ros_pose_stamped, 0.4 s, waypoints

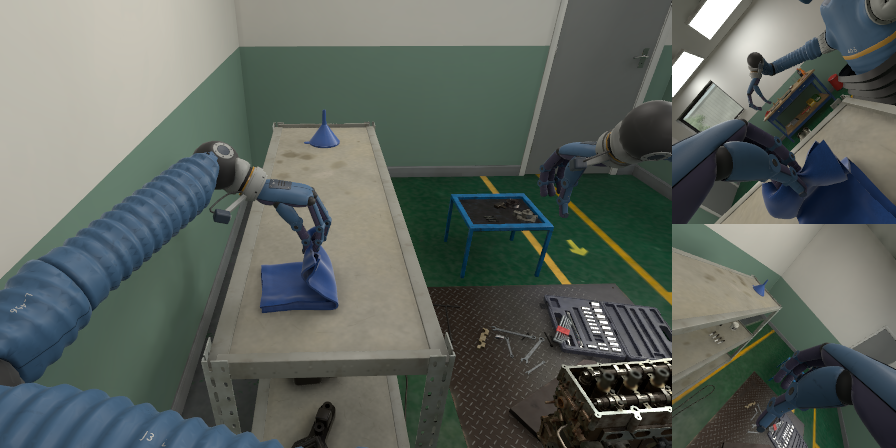R 599 -39 1221, 20 2 -98, 98 10 20, 48, tips 15 10 144, 23 73 142, 6 73 142, -10 73 137. L 556 444 1155, -1 -37 -93, 1 93 -37, 5, tips 15 -22 145, 22 -42 142, 6 -42 143, -10 -42 138. Camera -133 423 1616, 86 -3 -52, -3 -100 0
right_pose: {position: {x: 0.5987, y: -0.0395, z: 1.2212}, orientation: {x: 0.667, y: 0.738, z: 0.072, w: 0.067}}
right_gripper: {position: 0.0476}
right_thumb: {thumb_x: 0.0148, thumb_y: 0.0101, thumb_z: 0.1440}
right_index: {index_x: 0.0233, index_y: 0.0730, index_z: 0.1423}
right_middle: {middle_x: 0.0062, middle_y: 0.0726, middle_z: 0.1417}
right_ring: {ring_x: -0.0105, ring_y: 0.0731, ring_z: 0.1374}
left_pose: {position: {x: 0.5560, y: 0.4439, z: 1.1546}, orientation: {x: -0.006, y: -0.982, z: 0.190, w: 0.002}}
left_gripper: {position: 0.0047}
left_thumb: {thumb_x: 0.0148, thumb_y: -0.0223, thumb_z: 0.1449}
left_index: {index_x: 0.0224, index_y: -0.0423, index_z: 0.1422}
left_middle: {middle_x: 0.0058, middle_y: -0.0419, middle_z: 0.1425}
left_ring: {ring_x: -0.0104, ring_y: -0.0421, ring_z: 0.1377}

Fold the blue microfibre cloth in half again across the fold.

right_pose: {position: {x: 0.5990, y: -0.0398, z: 1.2207}, orientation: {x: 0.667, y: 0.739, z: 0.072, w: 0.067}}
right_gripper: {position: 0.0475}
right_thumb: {thumb_x: 0.0149, thumb_y: 0.0096, thumb_z: 0.1440}
right_index: {index_x: 0.0236, index_y: 0.0727, index_z: 0.1426}
right_ring: {ring_x: -0.0104, ring_y: 0.0732, ring_z: 0.1375}
left_pose: {position: {x: 0.5530, y: 0.4931, z: 1.1161}, orientation: {x: -0.014, y: -0.966, z: 0.260, w: 0.003}}
left_gripper: {position: 0.0000}
left_thumb: {thumb_x: 0.0157, thumb_y: -0.0334, thumb_z: 0.1455}
left_index: {index_x: 0.0207, index_y: -0.0362, index_z: 0.1390}
left_middle: {middle_x: 0.0053, middle_y: -0.0377, middle_z: 0.1399}
left_ring: {ring_x: -0.0104, ring_y: -0.0420, ring_z: 0.1377}
